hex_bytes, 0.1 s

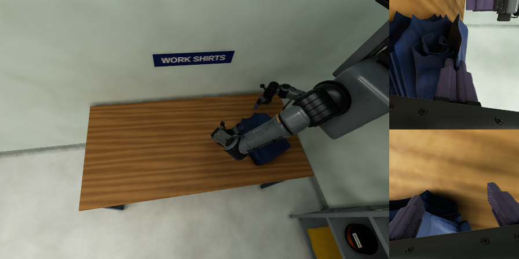R 612 1164 809, 0 100 0, 87 0 50, 94. L 427 1137 588, 78 33 53, 39 -92 0, 5. Base. Camera 1271, 7 89 44, 100 -8 0

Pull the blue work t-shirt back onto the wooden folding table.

80080080080080080000C7F28277F380C812835FFF800800800
